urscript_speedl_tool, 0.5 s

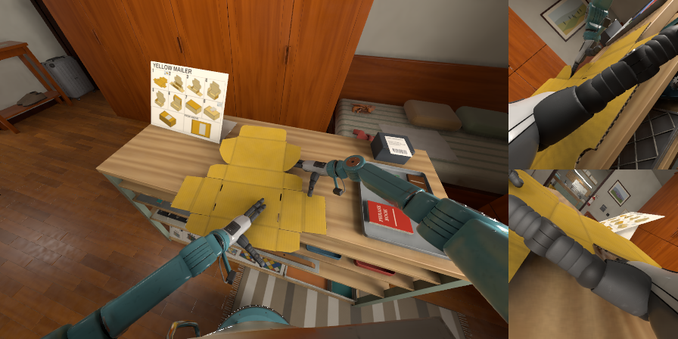R 197 586 475, -25 95 18, -77 -31 56, 96, tips 122 1 32, 26 141 99, 5 154 101. L -24 601 254, 20 94 27, -55 34 -76, 96, tips 123 -4 33, 26 -146 93, 10 -161 91. Base. Head -4 48. Camera 1374, 0 74 67, 100 0 0

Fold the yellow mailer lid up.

speedl(in_tool([0.052, 0.032, -0.164, -0.10, 0.06, -0.15]), a=5) # right
rq_move(0) # right
set_thumb([0.000, 0.000, 0.000]) # right
set_index([0.004, 0.005, -0.007]) # right
set_middle([0.000, 0.000, 0.000]) # right
speedl(in_tool([0.000, 0.000, 0.000, -0.01, 0.00, 0.00]), a=5) # left
rq_move(0) # left
set_thumb([0.000, 0.000, 0.000]) # left
set_index([0.007, 0.006, 0.005]) # left
set_middle([-0.006, 0.006, 0.008]) # left
set_base([0.000, 0.000, 0.000])
set_head([0.00, 0.00])
